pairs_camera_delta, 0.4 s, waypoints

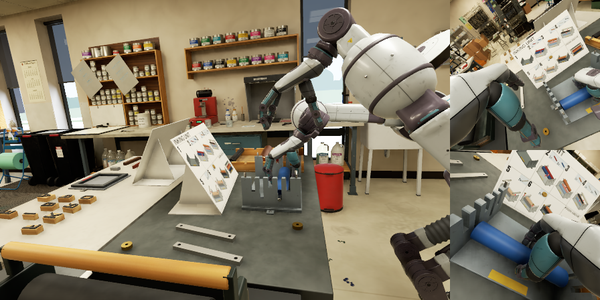R 221 112 1015, 8 97 22, -96 2 28, 53, tips 21 22 153, 30 95 155, 6 95 154. L 191 -80 752, 8 97 22, 96 -1 -28, 119, tips 21 14 152, 30 -130 154, 6 -130 154. Base. Camera 401, -8 -97 -22

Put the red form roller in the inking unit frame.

R: position x=+0 y=-62 z=+7 rotation rx=+0.1 ry=-0.1 rz=+0.7 grip=-1 thumb thumb_x=+0 thumb_y=+0 thumb_z=+0 index index_x=+0 index_y=-1 index_z=+0 middle middle_x=+0 middle_y=-2 middle_z=+0 | L: position x=+0 y=+0 z=+0
